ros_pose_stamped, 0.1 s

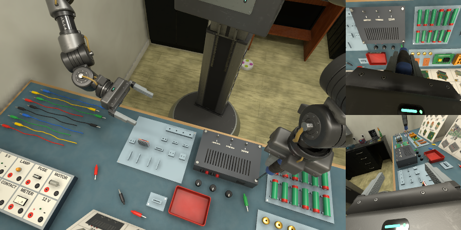R 512 -85 165, -11 96 -26, 99 11 0, 110. L 516 343 225, 0 0 -100, 5 100 0, 29. Base. Camera 777 200 719, -45 -28 -85, -50 86 -2
right_pose: {position: {x: 0.5121, y: -0.0852, z: 0.1649}, orientation: {x: -0.529, y: -0.591, z: -0.406, w: 0.455}}
right_gripper: {position: 0.1100}
left_pose: {position: {x: 0.5161, y: 0.3429, z: 0.2248}, orientation: {x: 0.023, y: 1.000, z: 0.000, w: 0.001}}
left_gripper: {position: 0.0292}
base: {forward: 0.0000, left: 0.0000, turn_left: 0.000}

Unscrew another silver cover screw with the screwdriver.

right_pose: {position: {x: 0.5126, y: -0.0852, z: 0.1645}, orientation: {x: -0.529, y: -0.590, z: -0.406, w: 0.455}}
left_pose: {position: {x: 0.5169, y: 0.3421, z: 0.2246}, orientation: {x: 0.179, y: 0.984, z: -0.001, w: 0.001}}
left_gripper: {position: 0.0000}
